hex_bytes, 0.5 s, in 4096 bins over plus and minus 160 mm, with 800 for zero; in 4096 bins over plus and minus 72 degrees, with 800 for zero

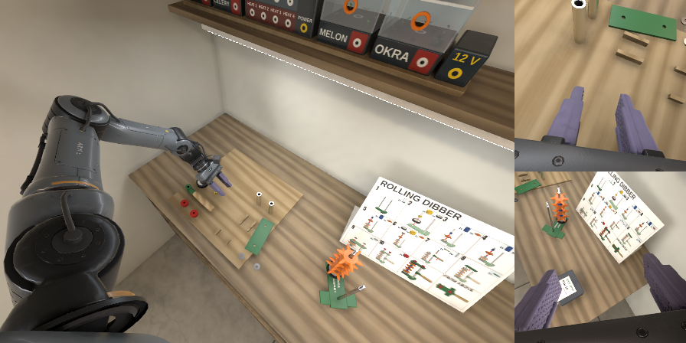R 535 286 -210, -9 69 72, 85 -32 42, 94. L -134 742 481, 58 75 -32, -47 -1 -88, 38. Base. Camera 839, 0 79 61, 100 0 0

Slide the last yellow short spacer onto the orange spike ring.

80080080080080080000048977B7A07E085C84097D800800800
